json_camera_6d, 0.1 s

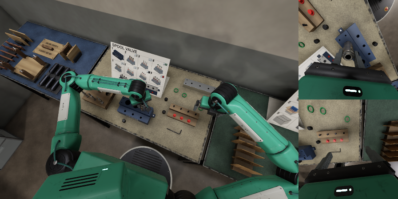R 300 63 724, 7 40 92, 95 26 -18, 110. L -41 32 847, 7 39 92, -94 34 -7, 36. Base. Camera 942, -7 -39 -92
{"right": {"position": [0.300, 0.063, 0.724], "rotation": [0.311, -0.880, 0.358, 0.948, 0.261, -0.183], "gripper": 0.110}, "left": {"position": [-0.041, 0.032, 0.847], "rotation": [0.338, 0.856, -0.391, -0.939, 0.337, -0.075], "gripper": 0.036}, "base": [0.000, 0.000, 0.000]}

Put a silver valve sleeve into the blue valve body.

{"right": {"position": [0.300, 0.063, 0.724], "rotation": [0.311, -0.881, 0.357, 0.948, 0.261, -0.183], "gripper": 0.110}, "left": {"position": [-0.041, 0.034, 0.851], "rotation": [0.339, 0.856, -0.390, -0.939, 0.337, -0.075], "gripper": 0.026}, "base": [0.000, 0.000, 0.000]}
